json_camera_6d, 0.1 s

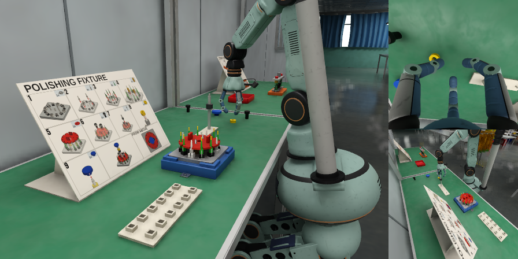R 171 -85 1252, 1 96 28, -67 21 -71, 41, tips 0 -29 147, 25 14 147, -25 14 147. Base. Camera 347, 0 -96 -29
{"arm": {"position": [0.171, -0.085, 1.252], "rotation": [0.738, 0.185, -0.649, -0.675, 0.214, -0.706], "gripper": 0.041, "thumb": [0.000, -0.029, 0.147], "index": [0.025, 0.014, 0.147], "middle": [-0.025, 0.014, 0.147]}, "base": [0.000, 0.000, 0.000]}

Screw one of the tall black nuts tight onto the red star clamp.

{"arm": {"position": [0.200, -0.098, 1.293], "rotation": [0.830, 0.157, -0.536, -0.558, 0.245, -0.793], "gripper": 0.041, "thumb": [0.000, -0.029, 0.147], "index": [0.025, 0.014, 0.147], "middle": [-0.024, 0.014, 0.147]}, "base": [0.000, 0.000, 0.000]}
